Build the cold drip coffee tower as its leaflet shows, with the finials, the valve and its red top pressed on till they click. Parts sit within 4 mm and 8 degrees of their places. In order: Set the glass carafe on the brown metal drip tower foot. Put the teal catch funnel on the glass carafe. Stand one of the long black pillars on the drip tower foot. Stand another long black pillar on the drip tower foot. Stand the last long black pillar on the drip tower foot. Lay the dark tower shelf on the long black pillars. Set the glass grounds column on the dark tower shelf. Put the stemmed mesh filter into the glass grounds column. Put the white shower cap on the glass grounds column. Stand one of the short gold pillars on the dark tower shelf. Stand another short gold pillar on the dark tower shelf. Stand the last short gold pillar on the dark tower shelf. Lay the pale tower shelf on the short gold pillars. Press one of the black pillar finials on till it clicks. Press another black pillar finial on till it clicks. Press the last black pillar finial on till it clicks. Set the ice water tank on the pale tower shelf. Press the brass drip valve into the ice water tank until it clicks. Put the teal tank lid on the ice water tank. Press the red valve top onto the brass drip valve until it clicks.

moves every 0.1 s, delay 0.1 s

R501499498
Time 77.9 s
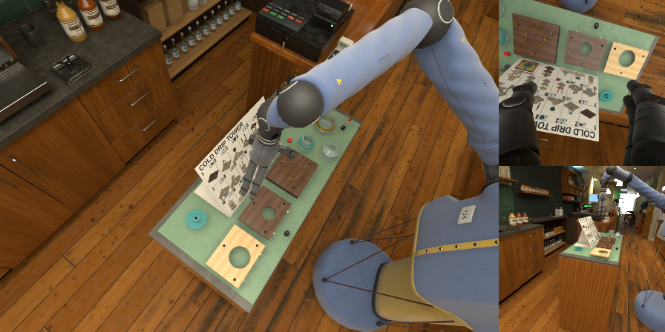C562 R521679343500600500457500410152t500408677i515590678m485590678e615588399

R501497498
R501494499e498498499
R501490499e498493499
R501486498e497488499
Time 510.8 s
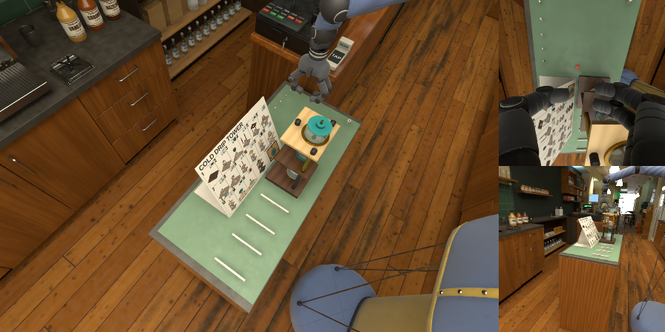C562 R570687429506600495583492444036t500470658i515529660m485528660e664555429

R500550504i500500501
R500550499m500501501
R501550498501500501500
R501551498e484530501
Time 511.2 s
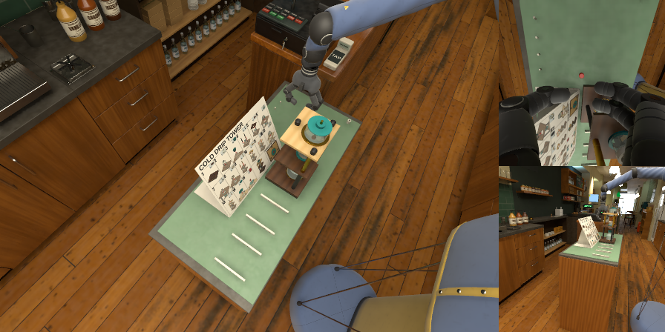C562 R570710433506600495582492443036t500470659i515529661m485529661e658567431

R501552497
R500550497i500500499
R500549493
R500544486e498547502
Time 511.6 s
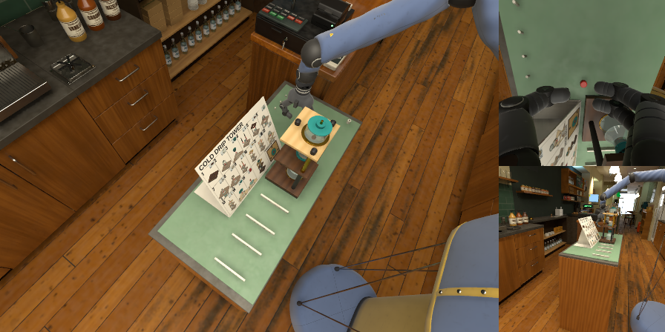C562 R570733434506600495582492443036t500470659i515528661m485529661e652580431

R500535481e505550503
R501524482e502534501
R501512486e499515499
R500503492
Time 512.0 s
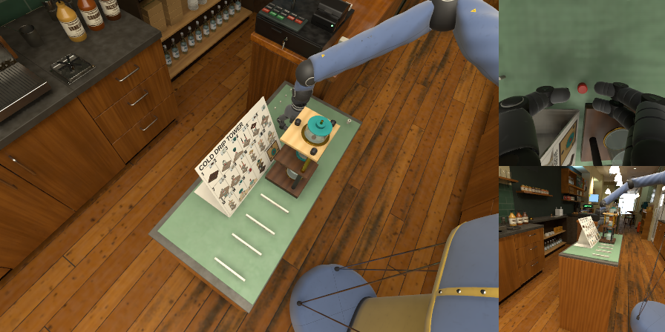C562 R570750428506600496582492443036t500470659i515528660m485529661e651596431

hold
hold
hold
hold
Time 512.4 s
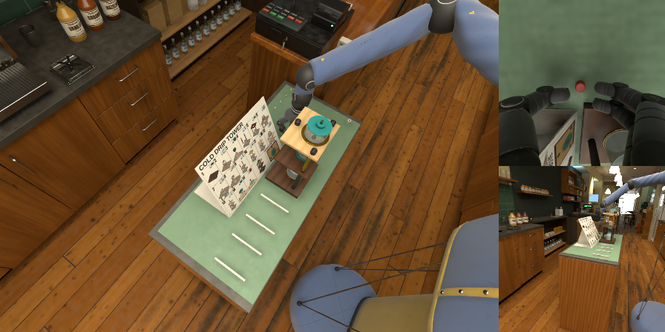C562 R570751426506600496582493443036t500470659i515528660m485529661e651597431

R500504498
R499510497
R498515497
R498516498
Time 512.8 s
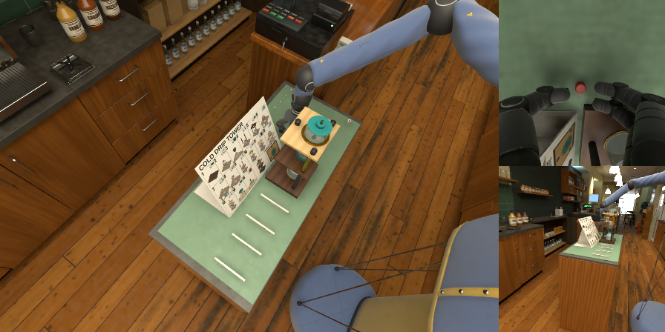C562 R570753426506600496582493443036t500470659i515528660m485529661e650599431

R500514498
R500509498
R501504499
R501500499
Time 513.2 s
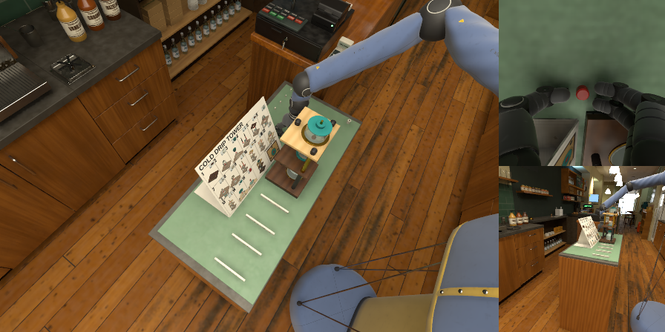C562 R569760426506600496582493443036t500470659i515528660m485529661e648603430

hold
Rt500504499i500496500m500495499
Rt500505499i500495500
Rt500505500m500494500
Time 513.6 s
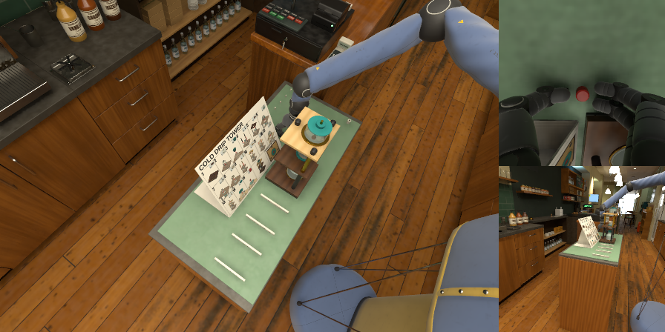C562 R570760426506600496582493443035t500470659i515528660m485528660e648604430

Rt500503500i500495500m500495500
Rt500502500i500495500m500495500
Rt500502500m500495500
Rt500503500i500495500m500495500
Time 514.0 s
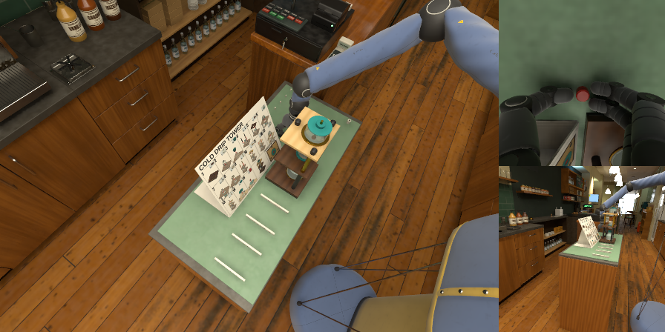C562 R570760426506600496582493443024t500475659i515522660m485522660e648604430

Rt500504500i500496500m500495500
Rt500504500i500496500m500495500
Rt500504500i500495500m500495500
Rt500504500m500495500
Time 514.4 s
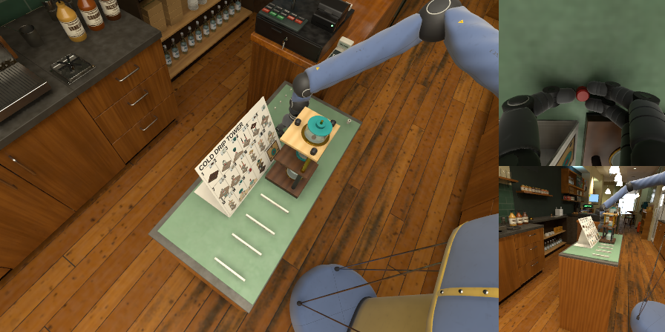C562 R570760426506600496582493443015t500479659i515517660m485516660e648604430

Rt500499500i500499501m500500499
Rt500504497i500498498m500497498
Rt500509494i500494496m500493495
Rt500513493i500491495m500490495
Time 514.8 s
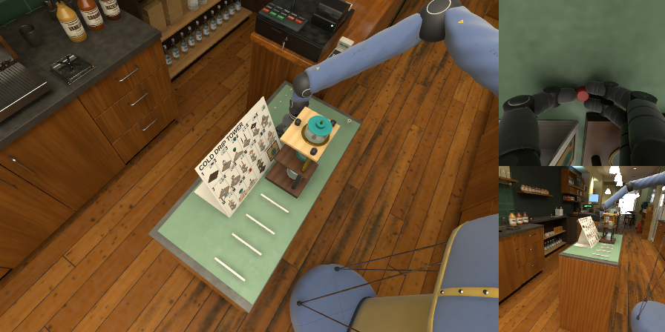C562 R570760426506600496582493443012t500480659i515515661m485514660e648604430

Rt500511494
Rt500511495i500490496m500489496
Ri500490495m500489495
hold
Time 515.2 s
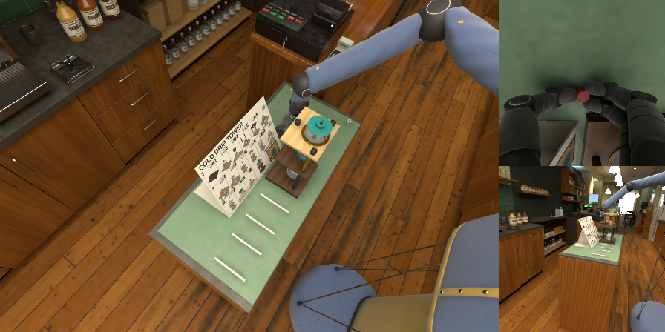C562 R570761426506600496582493443009t500482657i515514660m485513660e648604430

hold
R500491499
R500484498
R500481498
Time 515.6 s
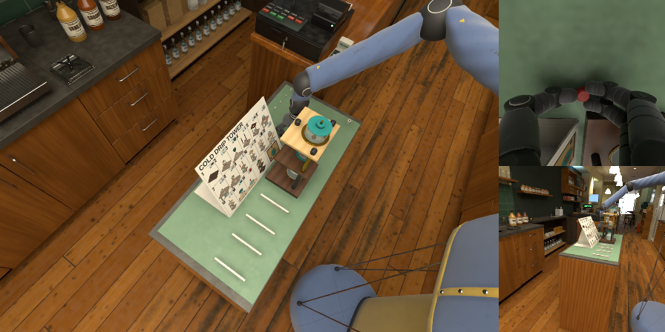C562 R569758426505600496582493443009t500482658i515514660m485513660e649603430

R501482498
R500488499
hold
hold
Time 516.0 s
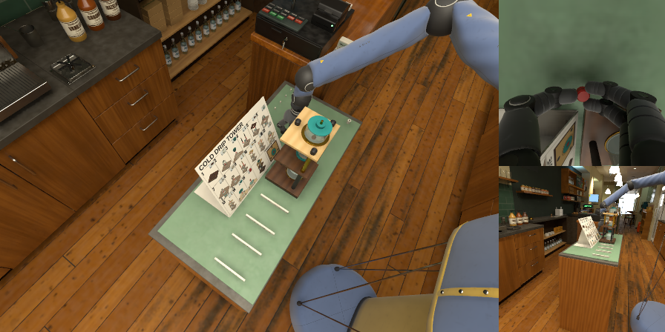C562 R570753426505600496582493443009t500482658i515514660m485513660e651599431

hold
hold
R501490501
R501480506e502488501
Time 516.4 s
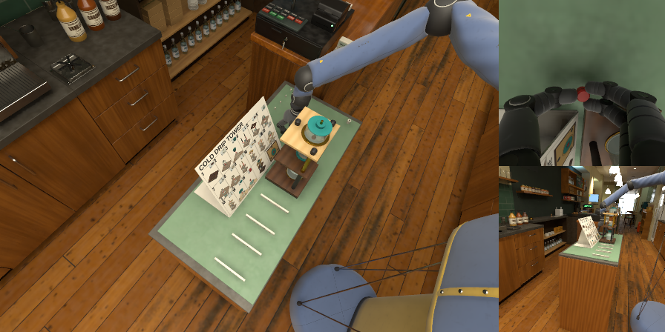C562 R570753426506600496582493443009t500482658i515514660m485513660e651599431

R500472514
R500466519
R500459513
R500452503500500499500
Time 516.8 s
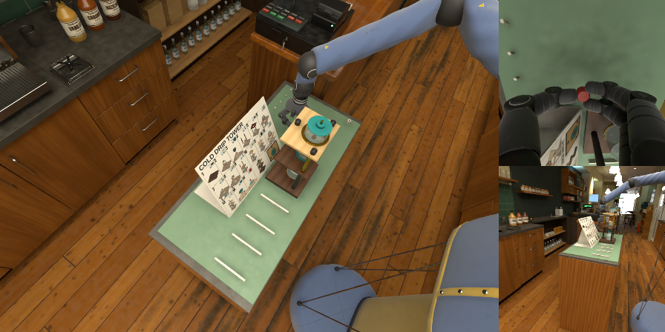C562 R570740433505600496582493443009t500482658i515514660m485513660e654592432

R500448499e508474501
R499447498e508472500
R499448498
R500449498
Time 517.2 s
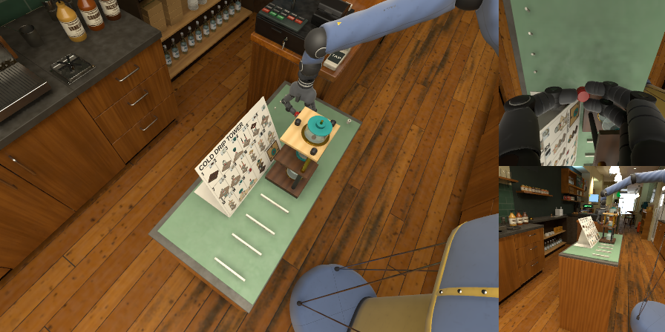C562 R570717433505600496582494443009t500482658i515514660m485513660e660580433

R500449498
R500449498e504475497
R500449497
R499448495
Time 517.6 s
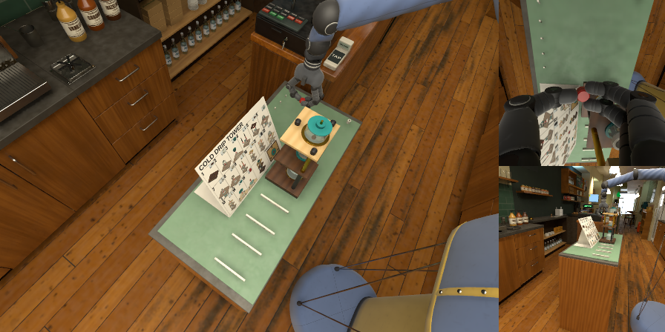C562 R570695433505600496582494443009t500482658i515514660m485513660e665569432

R500450491
R501452484e502477495
R501456475e497467491
R501461467499500498500e495468490
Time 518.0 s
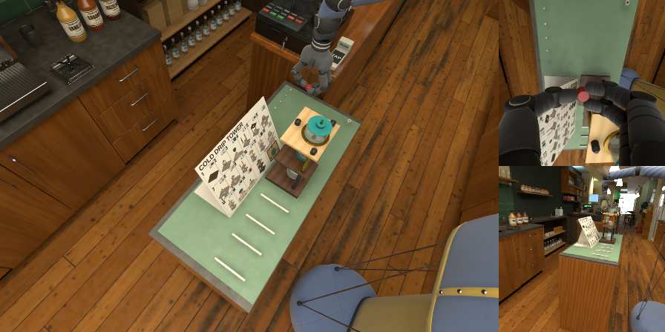C562 R570674428505600496582494443009t500482658i515514660m485513660e669558431

R502469459t500510495i500490493e493478492
R502476454498500497500e491475490
R502482453e489477490
R502485451498500498500e490487493
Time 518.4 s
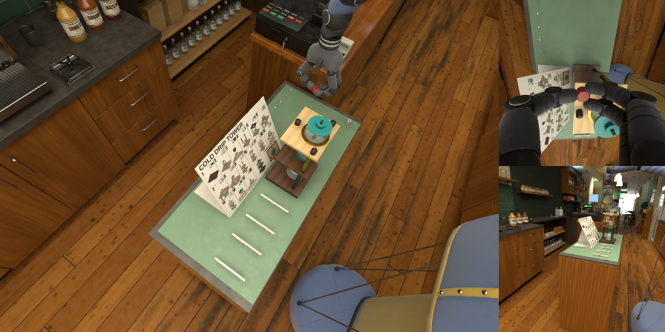C562 R570661410508600495582491443009t500482658i515514659m485513660e667545426

R503485449498500498500e490492495
R503486450498500498500e489494495
R502489454498500498500e488495496
R502493458497500498500e489498497
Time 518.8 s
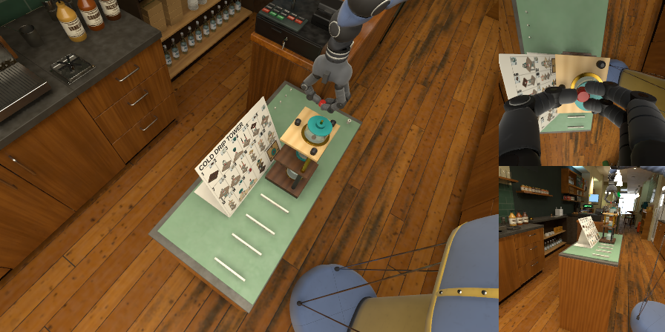C562 R571655389510599493581488443009t500482658i515514659m485513660e663538423

R501502472
R500511487
R501509495
hold
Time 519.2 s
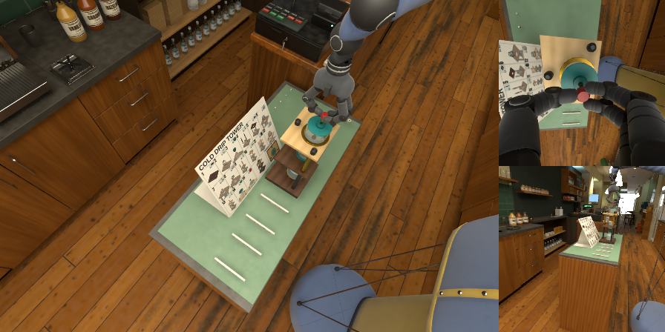C562 R571658380511599491581486443009t500482658i515514659m485513660e659538422

hold
hold
hold
hold
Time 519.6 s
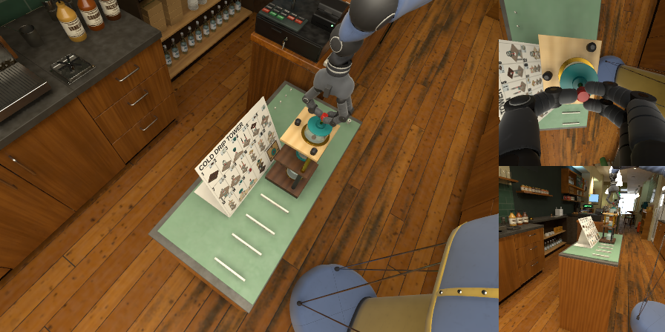C562 R571658380511599491581486443009t500482658i515514659m485513660e659539422

R500503499
R501507499
hold
R501500498
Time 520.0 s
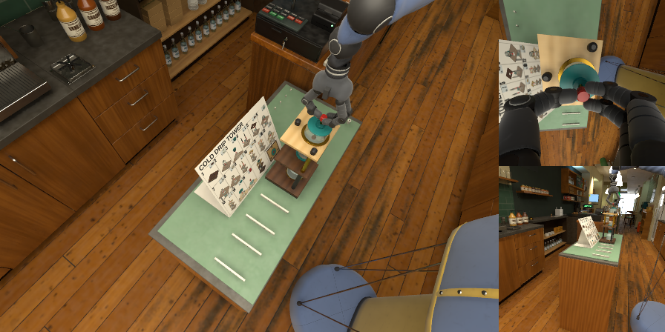C562 R571660380511599491581485443009t500482658i515514659m485513660e658540423

hold
hold
hold
Rt500510496m500489494
R500499499
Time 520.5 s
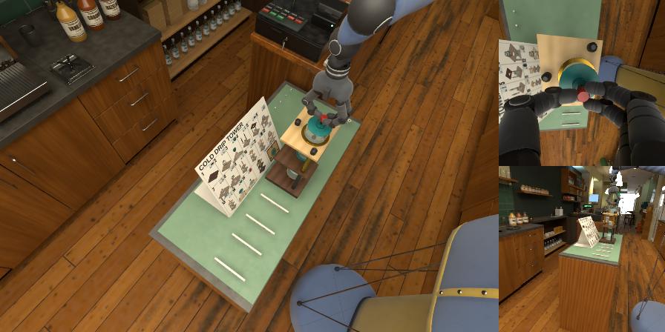C562 R571660380511599491581486443009t500482658i515514659m485513660e658540423

R500501499
R501503498
R501504498
R500504498
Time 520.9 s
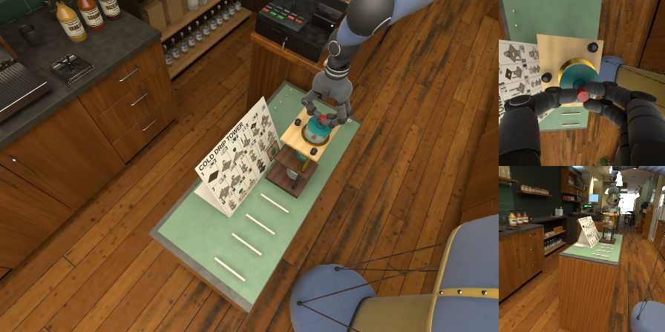C562 R571661380511599491581486443009t500482658i515514659m485513660e658541423

hold
hold
hold
R501501499
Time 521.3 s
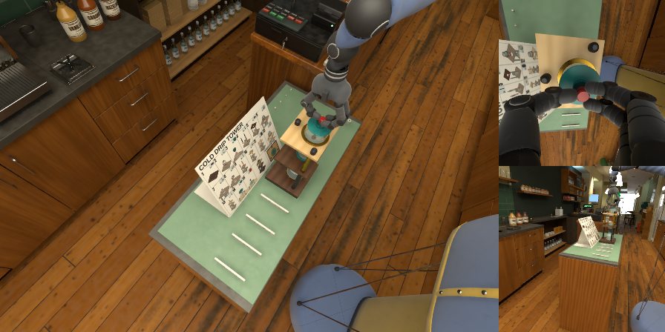C562 R571662380511599491581485443009t500482658i515514659m485513660e658542423

R501504499
R501505498
R501504498
R501505498
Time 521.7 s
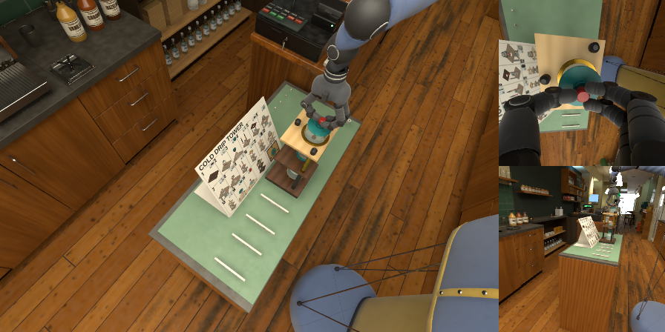C562 R571664380511599491581486443009t500482658i515514659m485513660e658543424

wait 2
R501501498
R501499498
R501496498
R501495498
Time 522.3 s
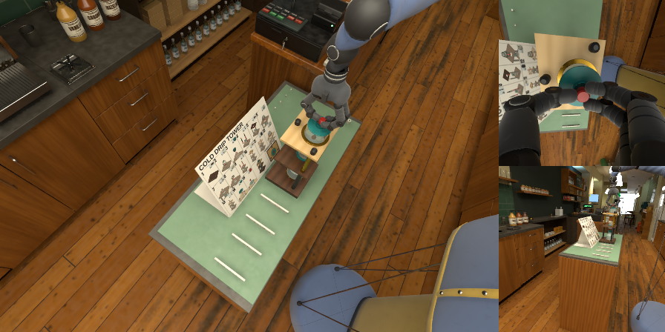C562 R571664380511599491581486443009t500482658i515514659m485513660e658543424

R501495498
hold
hold
hold
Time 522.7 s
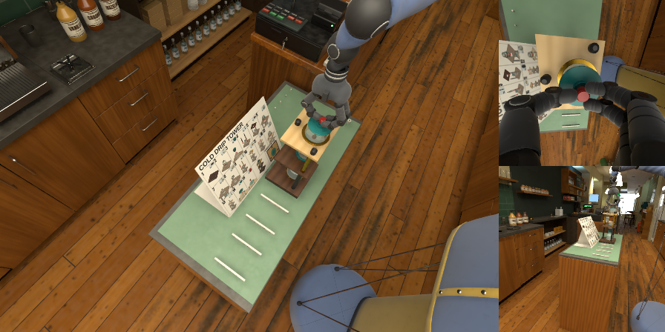C562 R572663380511599491581486443009t500482658i515514659m485513660e658543424

R499500498e498499499
R499502498t500507497i500492496m500491495
Rt500502499i500497498m500497498
Rt500499500i500501500m500501500
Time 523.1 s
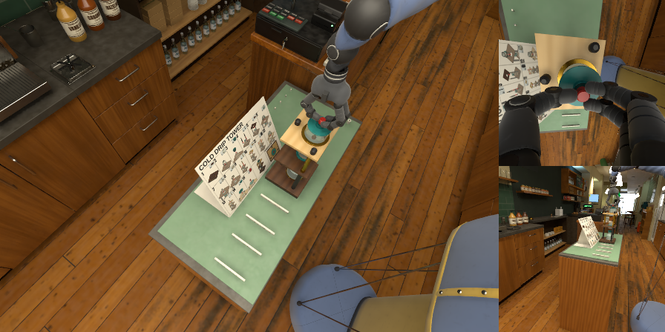C562 R571664380511599491581486443009t500482658i515514659m485513660e657542423

Rt500498500i500502500m500502500
R500499499t500497500i500504500m500503500
Rt500496500i500504500m500504500
Rt500490500i500511500m500512499
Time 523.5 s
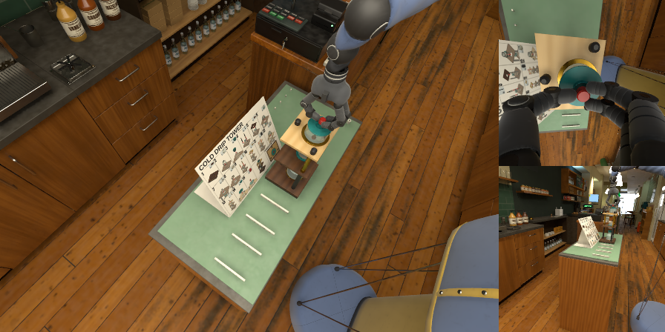C562 R571664380511599491581486443013t500480658i515516659m485516660e657542423

R501498498t500493500i500512500m500513499
Ri500508501m500509500
R501491498i500502501m500502501
R500483498t500499501i500500501m500500501
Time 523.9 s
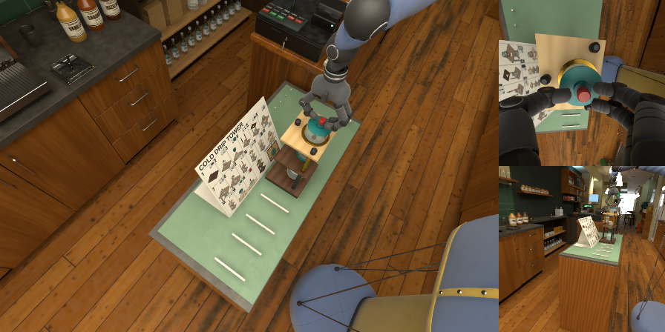C562 R571663380511599491581486443033t500472658i515527659m485528660e658542423

R500475498t500496501i500504500m500503500
R500471497t500498501i500501500m500501500e506481493
R500467497t500492502i500509504m500509504e506475490
R500465497t500494504i500504503m500504503e506479492
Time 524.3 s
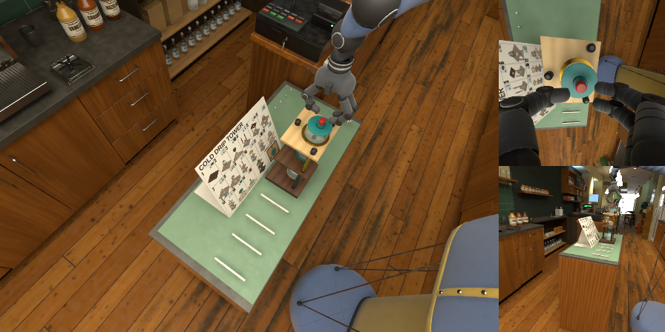C562 R571654380511599491581486443038t500469659i515530660m485529660e660536421

R500464498t500493503i500509506m500509506e507474488
R500466499t500495505i500507507m500507507e507469485
R500472498t500490513i500507512m500507512e505479489
R500479498t500484513i500515511m500515511
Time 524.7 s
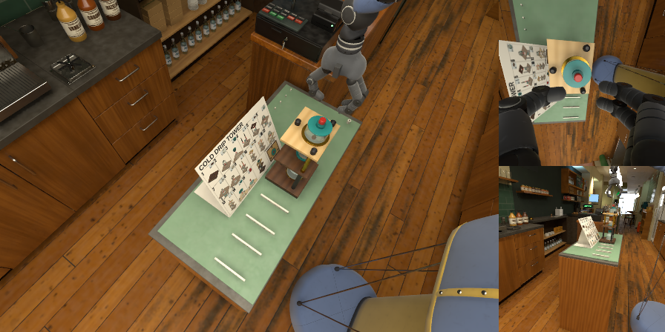C562 R571639380511599491581486443054t500462663i515538667m485538667e663523416

R500489498t500486509i500514507m500514507
R500495499t500491503i500511503m500511503
hold
hold
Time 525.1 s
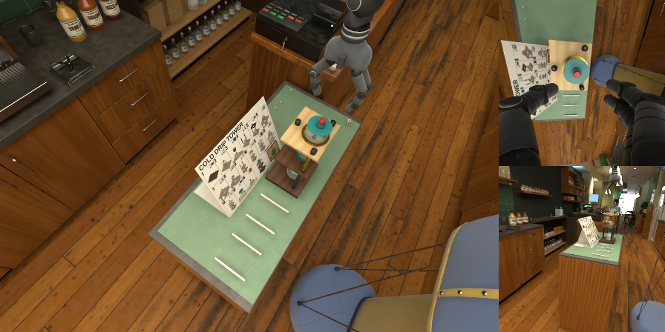C562 R571633380511599491581486443085t500446676i515553678m485553678e664520414

Rt500498500
hold
Rt500499500
hold
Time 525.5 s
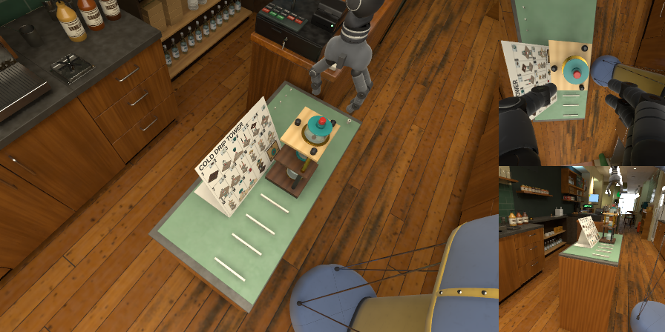C562 R571633380511599491581486443089t500443676i515555678m485555678e664520414

hold
hold
hold
hold
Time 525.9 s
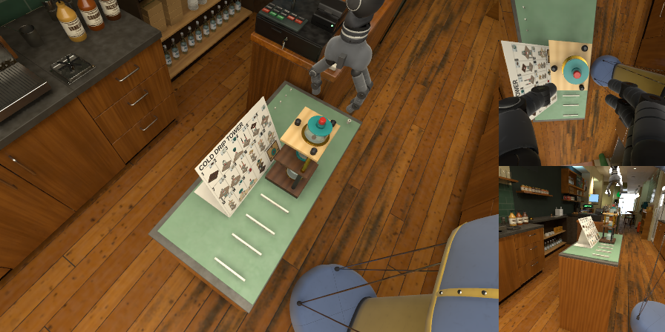C562 R571633380511599491581486443089t500443676i515555678m485555678e664520414

hold
hold
hold
hold
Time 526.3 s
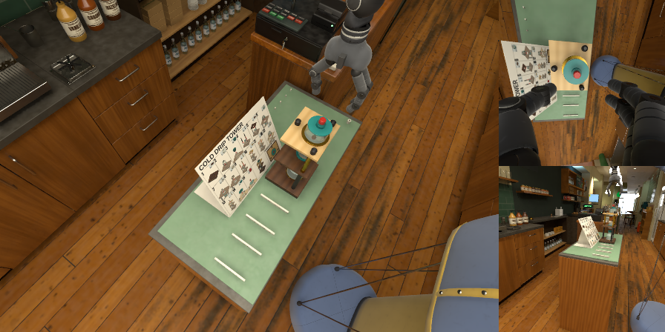C562 R571633380511599491581486443089t500443676i515555678m485555678e664520414

done
